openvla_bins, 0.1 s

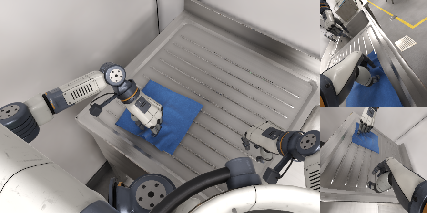R 247 122 801, 6 51 86, -59 -67 45, 14, tips 15 26 124, 15 67 126, 6 43 74, -10 40 66, -21 39 59. L -37 73 922, 5 51 86, -83 -46 32, 15, tips 15 -26 124, 15 -68 126, 6 -43 74, -10 -41 66, -22 -39 59. Camera 846, -5 -51 -86

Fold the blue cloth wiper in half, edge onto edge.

128 128 128 128 128 128 38 128 128 128 128 128 128 128 128 128 128 128 128 128 128 128 128 128 127 128 128 128 22 128 128 128 128 128 128 128 128 128 128 128 128 128 128 128
